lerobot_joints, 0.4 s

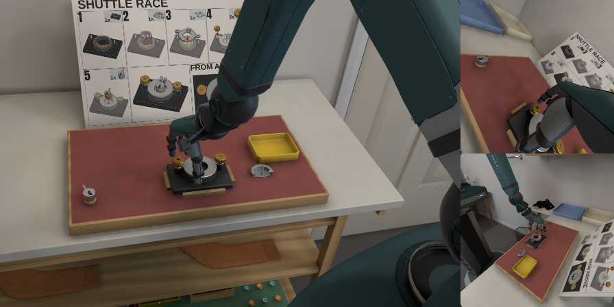R joints -3 45 116 -18 0, 589 39 81, 0 0 -100, 100 4 0, 57, tips 15 -2 124, 16 96 125, 6 43 74. Torso joints 716. Base. Camera -46 398 689, 63 -47 -62, -53 -84 9
{"j1.pos": -2.6, "j2.pos": 45.1, "j3.pos": 116.0, "j4.pos": -18.0, "j5.pos": 0.2, "grip.pos": 59, "thumb_x.pos": 15.1, "thumb_y.pos": -2.2, "thumb_z.pos": 124.1, "index_x.pos": 15.6, "index_y.pos": 95.9, "index_z.pos": 125.2, "middle_x.pos": 6.1, "middle_y.pos": 43.3, "middle_z.pos": 73.8, "t1.pos": 716.2, "forward.pos": 0.0, "left.pos": 0.0, "turn_left.pos": 0.0}

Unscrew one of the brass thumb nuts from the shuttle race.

{"j1.pos": -2.2, "j2.pos": 46.1, "j3.pos": 114.1, "j4.pos": -17.5, "j5.pos": 5.3, "grip.pos": 34, "thumb_x.pos": 15.2, "thumb_y.pos": 13.2, "thumb_z.pos": 124.3, "index_x.pos": 15.6, "index_y.pos": 80.4, "index_z.pos": 125.3, "middle_x.pos": 6.1, "middle_y.pos": 43.0, "middle_z.pos": 73.3, "t1.pos": 716.2, "forward.pos": 0.1, "left.pos": 0.0, "turn_left.pos": 0.0}
